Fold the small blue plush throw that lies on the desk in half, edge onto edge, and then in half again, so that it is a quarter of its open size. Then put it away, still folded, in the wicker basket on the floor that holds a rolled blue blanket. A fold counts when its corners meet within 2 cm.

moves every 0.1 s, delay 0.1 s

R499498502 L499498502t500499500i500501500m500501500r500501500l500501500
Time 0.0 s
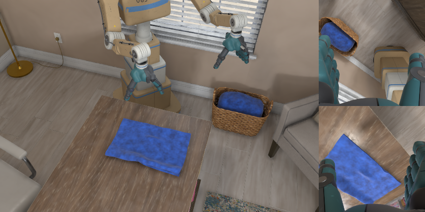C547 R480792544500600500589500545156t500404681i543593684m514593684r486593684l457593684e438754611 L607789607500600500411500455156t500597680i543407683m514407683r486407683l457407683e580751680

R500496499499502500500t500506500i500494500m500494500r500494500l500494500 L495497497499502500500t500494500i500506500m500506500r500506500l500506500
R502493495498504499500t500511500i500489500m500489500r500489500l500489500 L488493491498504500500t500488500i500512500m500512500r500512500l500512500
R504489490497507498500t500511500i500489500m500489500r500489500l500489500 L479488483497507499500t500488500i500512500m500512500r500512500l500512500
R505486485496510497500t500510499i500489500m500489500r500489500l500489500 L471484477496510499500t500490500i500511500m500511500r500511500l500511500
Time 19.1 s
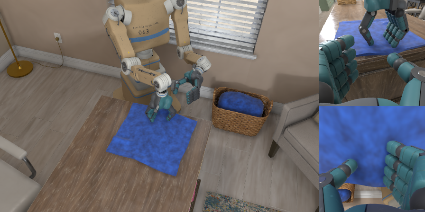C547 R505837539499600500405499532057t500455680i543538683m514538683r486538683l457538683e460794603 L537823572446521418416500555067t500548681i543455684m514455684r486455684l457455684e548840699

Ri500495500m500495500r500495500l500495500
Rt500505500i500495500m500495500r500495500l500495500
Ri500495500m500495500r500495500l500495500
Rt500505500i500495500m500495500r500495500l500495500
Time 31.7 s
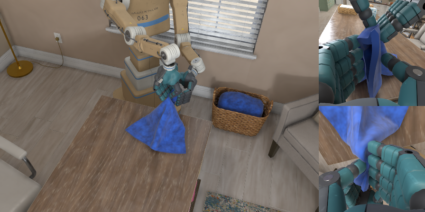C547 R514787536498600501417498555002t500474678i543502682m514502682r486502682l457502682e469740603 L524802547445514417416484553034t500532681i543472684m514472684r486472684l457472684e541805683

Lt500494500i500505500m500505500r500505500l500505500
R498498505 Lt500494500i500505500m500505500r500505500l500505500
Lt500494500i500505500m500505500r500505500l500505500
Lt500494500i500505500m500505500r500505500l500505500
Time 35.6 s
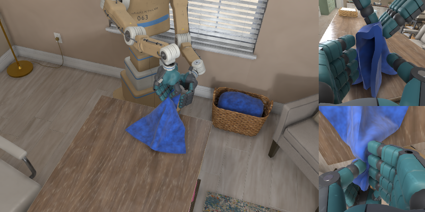C547 R513787536498600501417498555002t500474678i543502682m514502682r486502682l457502682e468740603 L525805546445510417416488553064t500546680i543457683m514457683r486457683l457457683e542805683

L502503499498501500500
L502503500498500500500
L502502500498500499500
L500501500498500500500
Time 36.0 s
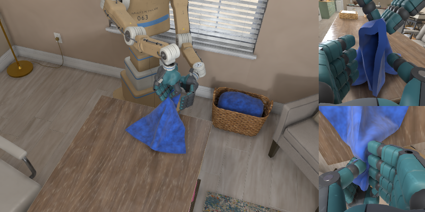C547 R513787536498600501417498555002t500474678i543502682m514502682r486502682l457502682e468740603 L526807545445508417417490554064t500546680i543457683m514457683r486457683l457457683e543804682

L497499497
L494499494
L493498492
L493497492
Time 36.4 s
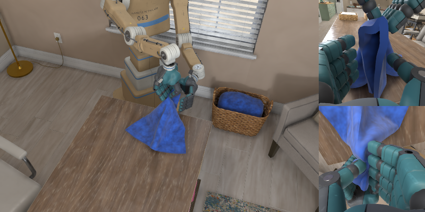C547 R513787536498600501417498555002t500474678i543502682m514502682r486502682l457502682e468740603 L524808542445507417417490554064t500546680i543457683m514457683r486457683l457457683e543802679

L493497492
L494498493500500499500
hold
L499497501
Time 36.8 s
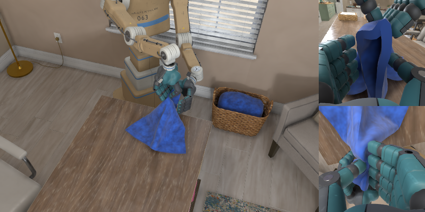C547 R513787536498600501417498555002t500474678i543502682m514502682r486502682l457502682e468740603 L522808538445507417417491555064t500546680i543457683m514457683r486457683l457457683e542799676

hold
hold
hold
hold
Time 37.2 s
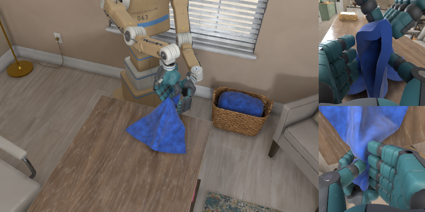C547 R513787536498600501417498555002t500474678i543502682m514502682r486502682l457502682e468740603 L522808538445507417417491554064t500546680i543457683m514457683r486457683l457457683e542799676

L498497504t500499500i500501500m500501500r500501500l500501500
L497497504t500495500i500505500m500505500r500505500l500505500
L498498504
Lt500495500i500505500m500505500r500505500l500505500
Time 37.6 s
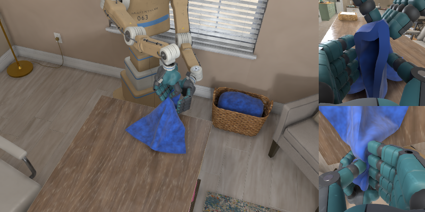C547 R513787536498600501417498555002t500474678i543502682m514502682r486502682l457502682e468740603 L521807539445507417416491554058t500544680i543460684m514460684r486460684l457460684e541799676

Lt500495500i500505500m500505500r500505500l500505500
Lt500495500i500505500m500505500r500505500l500505500
Lt500495500i500505500m500505500r500505500l500505500
Lt500495500i500505500m500505500r500505500l500505500
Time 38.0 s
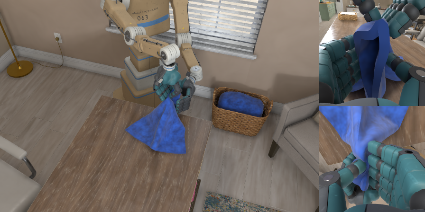C547 R513787536498600501417498555002t500474678i543502682m514502682r486502682l457502682e468740603 L521808539445507417417491554049t500539680i543465683m514465683r486465683l457465683e542799676

Lt500495500i500505500m500505500r500505500l500505500
Lt500495500i500505500m500505500r500505500l500505500
Lt500495500i500505500m500505500r500505500l500505500
Lt500495500i500505500m500505500r500505500l500505500
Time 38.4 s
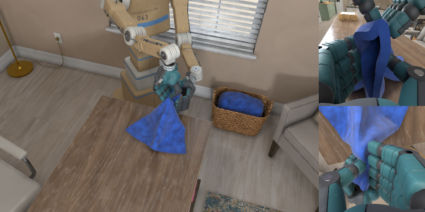C547 R513787536498600501417498555002t500474678i543502682m514502682r486502682l457502682e468740603 L521808539445507417417491554038t500535680i543471683m514471683r486471683l457471683e542799676

Lt500495500i500505500m500505500r500505500l500505500
Lt500495500i500505500m500505500r500505500l500505500
Lt500495500i500505500m500505500r500505500l500505500
Lt500495500i500505500m500505500r500505500l500505500
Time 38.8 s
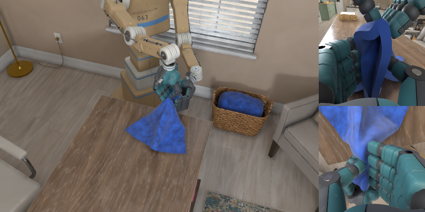C547 R513787536498600501417498555002t500474678i543502682m514502682r486502682l457502682e468740603 L521808539445507417417491554027t500530680i543477683m514477683r486477683l457477683e542799676

Lt500495500i500505500m500505500r500505500l500505500
Lt500495500i500505500m500505500r500505500l500505500
Lt500495500i500505500m500505500r500505500l500505500
Lt500495500i500505500m500505500r500505500l500505500
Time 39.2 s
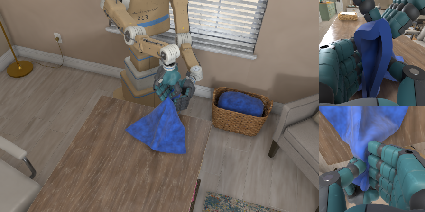C547 R513787536498600501417498555002t500474678i543502682m514502682r486502682l457502682e468740603 L521808539445507417417491554017t500525680i543482683m514482683r486482683l457482683e542799676

Lt500495500i500505500m500505500r500505500l500505500
Lt500495500i500505500m500505500r500505500l500505500
Lt500495500i500505500m500505500r500505500l500505500
Lt500495500i500505500m500505500r500505500l500505500
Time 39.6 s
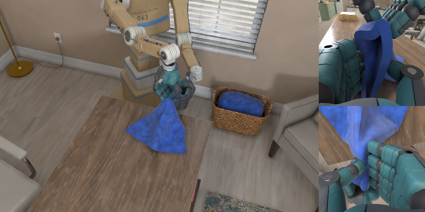C547 R513787536498600501417498555002t500474678i543502682m514502682r486502682l457502682e468740603 L521808539445507417417491554006t500520680i543488683m514488683r486488683l457488683e542799676

Lt500495500i500505500m500505500r500505500l500505500
Lt500495500i500505500m500505500r500505500l500505500
Lt500497500i500505500m500505500r500505500l500505500
Lt500495498i500502499m500502499r500502499l500502499
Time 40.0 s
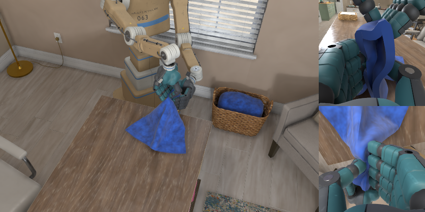C547 R513787536498600501417498555002t500474678i543502682m514502682r486502682l457502682e468740603 L521808539445507417417491554001t500519681i543492684m514492684r486492684l457492684e542799676

Lt500485494i500506497m500506497r500506497l500506497
Lt500476489i500510495m500510495r500510495l500510495
Lt500473487i500512495m500512495r500512495l500512495
hold
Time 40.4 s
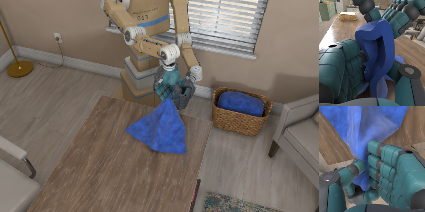C547 R513787536498600501417498555002t500474678i543502682m514502682r486502682l457502682e468740603 L521808539445507417417491554000t500517681i543493683m514493683r486493683l457493683e542799676

hold
hold
hold
hold
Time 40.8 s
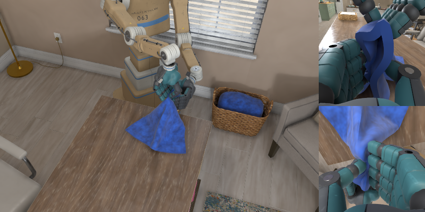C547 R513787536498600501417498555002t500474678i543502682m514502682r486502682l457502682e468740603 L521808539445507417416491554000t500517681i543493683m514493684r486493684l457493683e542799676

hold
hold
hold
hold
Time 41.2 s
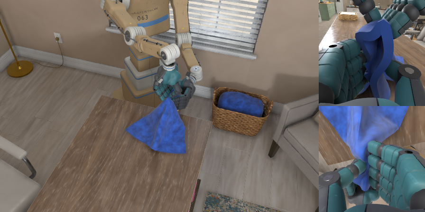C547 R513787536498600501417498555002t500474678i543502682m514502682r486502682l457502682e468740603 L521808539445507417416491554000t500517681i543493683m514493684r486493684l457493683e542799676

hold
hold
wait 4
R498498505
Rt500513496i500501499m500500499r500500499l500501499
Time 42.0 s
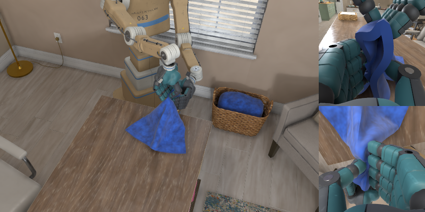C547 R513787536498600501417498555002t500474678i543502682m514502682r486502682l457502682e468740603 L521808539445507417417491554000t500517681i543493683m514493684r486493684l457493683e542799676

Rt500496500i500514501m500514501r500514501l500514501
Rt500480502i500531502m500531502r500531502l500531502
Rt500476502i500537501m500538501r500538501l500537501
Rt500478502
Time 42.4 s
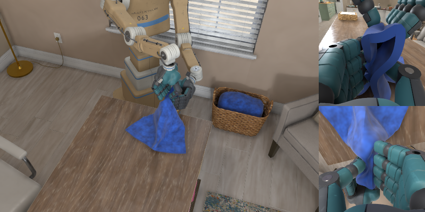C547 R513787536498600501417498555038t500464680i543528684m514528684r486528684l457528684e468740603 L521808539445507417416491554000t500517681i543493683m514493684r486493684l457493683e542799676

Rt500487501i500517499m500517499r500517499l500517499
Rt500494500
hold
hold
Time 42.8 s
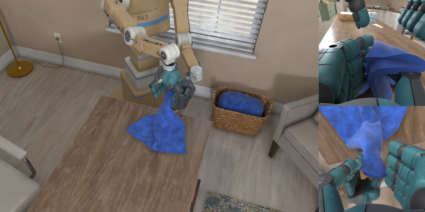C547 R513787536498600501417498555066t500452680i543544684m514544684r486544684l457544684e468740603 L521808539445507417416491554000t500517681i543493683m514493684r486493684l457493683e542799676

hold
hold
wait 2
R498497505
hold
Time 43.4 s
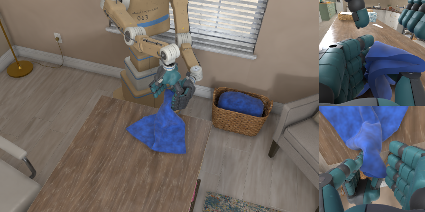C547 R513787536498600501417498555067t500452680i543545683m514545683r486545683l457545683e468740603 L521808539445507417416491554000t500517681i543493683m514493684r486493684l457493683e542799676

hold
hold
hold
R499498505 L501496510
L503495520500501499500
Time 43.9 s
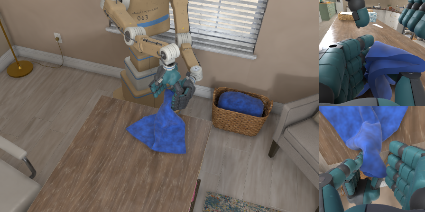C547 R513787536498600501417498555067t500452680i543545683m514545683r486545683l457545683e468740603 L521807540445508417416491554000t500517681i543493683m514493684r486493684l457493683e541800678

L504494527500502498500
L504492528500502498500
L504493529500502498500
R498498504 L503493529499502498500
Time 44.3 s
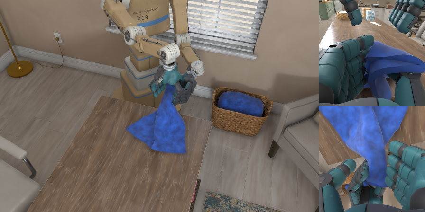C547 R513787536498600501417498555067t500452680i543545683m514545683r486545683l457545683e468740603 L524805551444510418417494555000t500517681i543493683m514493683r486493684l457493683e540808686

R493499501499499499500 L504493529499502498500
R487500499498497499500 L504493528500502498500
R483502496498496498500 L504493528500502498500
R482502495498496498500 L504493528500502498500
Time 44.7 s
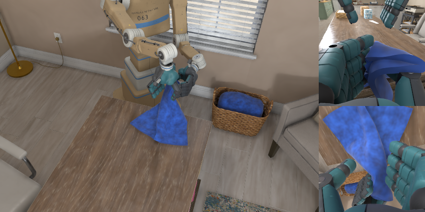C547 R509788534500600499415500552067t500452680i543545683m514545683r486545683l457545683e465745601 L526803563443512418418497557000t500517681i543493683m514493683r486493683l457494683e538813695

R482502495497496498500 L504494529500502498500
R483502495497495498500 L504494529500503498500
R484502495498496499500 L504494526
R486501495498497499500 L503494522499502499500
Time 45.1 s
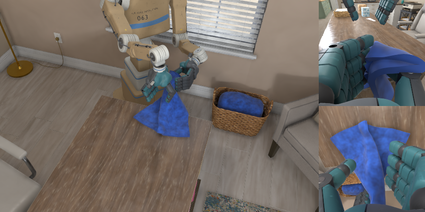C547 R502789531503600495411504546067t500452680i543545683m514545683r486545683l457545683e458751600 L528801575442514420419499558000t500517681i543493683m514493683r486493683l457494683e539817703

R491500497498498499500 L502496514
R497499501 L500497506
L500498502
hold
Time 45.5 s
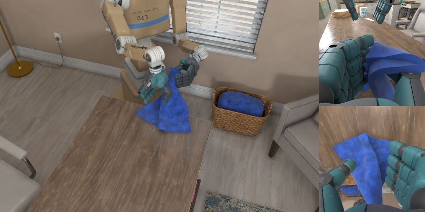C547 R500790529504600494411506544067t500452680i543545683m514545683r486545683l457545683e456753599 L528801578441514420419500559000t500517681i543494683m514493683r486493683l457494683e539818705

hold
hold
hold
hold
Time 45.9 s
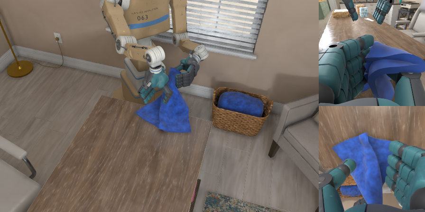C547 R500790529503600494411506544067t500452680i543545683m514545683r486545683l457545683e456753599 L528801578441514420419500559000t500517681i543494683m514493683r486493683l457494683e539818705

hold
hold
hold
hold
